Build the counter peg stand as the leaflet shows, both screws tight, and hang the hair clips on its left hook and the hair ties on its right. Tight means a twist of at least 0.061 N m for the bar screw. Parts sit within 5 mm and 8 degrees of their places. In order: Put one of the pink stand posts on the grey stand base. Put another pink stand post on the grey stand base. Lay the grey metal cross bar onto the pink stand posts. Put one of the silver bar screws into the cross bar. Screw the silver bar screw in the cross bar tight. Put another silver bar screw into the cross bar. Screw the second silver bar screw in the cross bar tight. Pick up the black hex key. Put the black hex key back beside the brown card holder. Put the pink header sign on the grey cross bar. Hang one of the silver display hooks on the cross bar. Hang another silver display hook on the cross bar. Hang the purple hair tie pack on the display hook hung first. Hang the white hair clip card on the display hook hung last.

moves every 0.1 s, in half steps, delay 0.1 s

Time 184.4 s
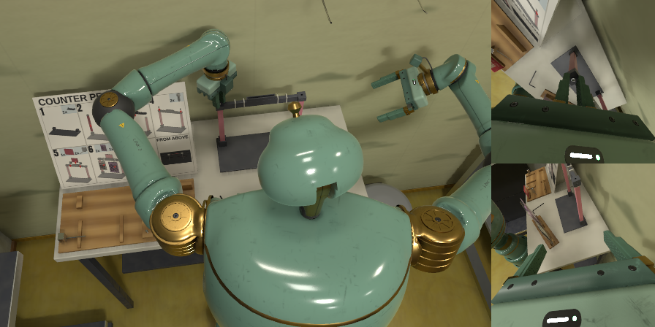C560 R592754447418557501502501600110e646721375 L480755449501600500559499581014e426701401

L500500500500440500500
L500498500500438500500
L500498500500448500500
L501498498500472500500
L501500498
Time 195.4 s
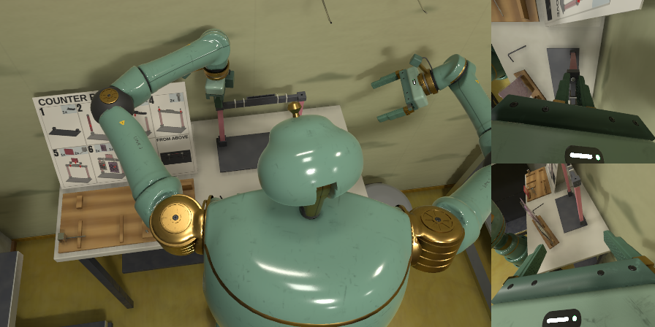C560 R592754447418557501502501600110e646721375 L480755448500600501507499600014e426698401

hold
L501498498500500500500
hold
hold
hold
L501500498500500500486
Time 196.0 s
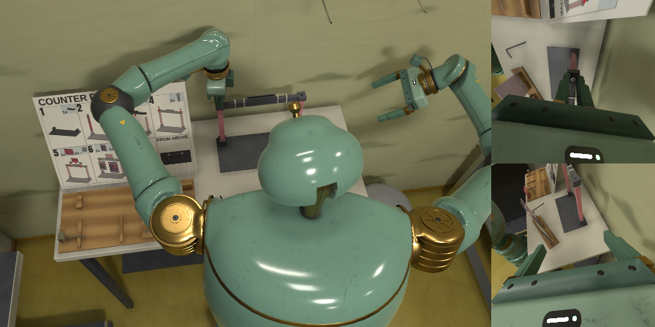C560 R592754447418557501502501600110e646721375 L480755448500600500504500600014e426697401

hold
hold
hold
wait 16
L500498500500512500500
L500498500500544500500
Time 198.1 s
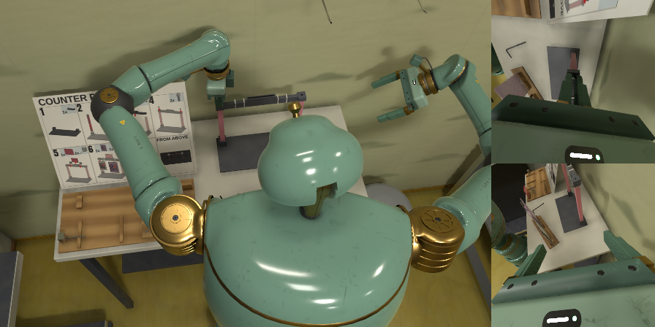C560 R592754447418557501502501600110e646721375 L480755448500600500505500600007e426697401

L501498498500570500500
L501498498500578500500
L499498497500580500500
L498500499500580500500
L500500500502578501500
